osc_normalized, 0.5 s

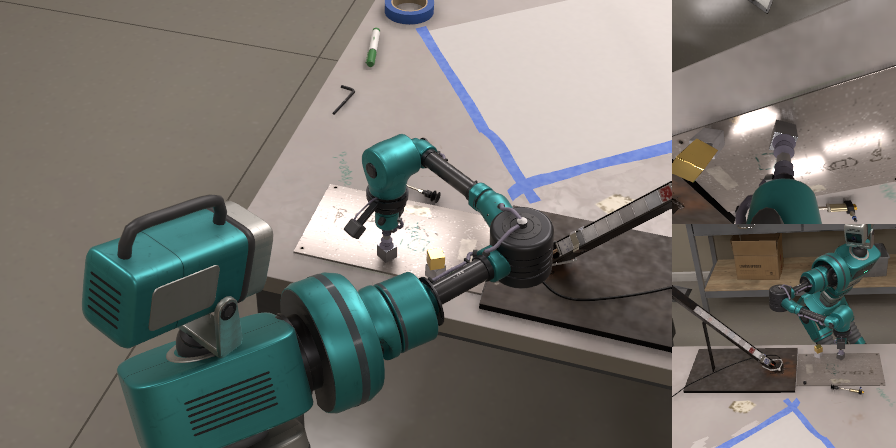R 358 -416 30, 0 0 -100, 77 64 0, 0. Camera -880 264 1333, 68 -32 -66, -44 -90 -2

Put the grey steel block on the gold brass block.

[-0.250, -0.172, 0.365, 0.000, 0.000, 0.000, 1.00]
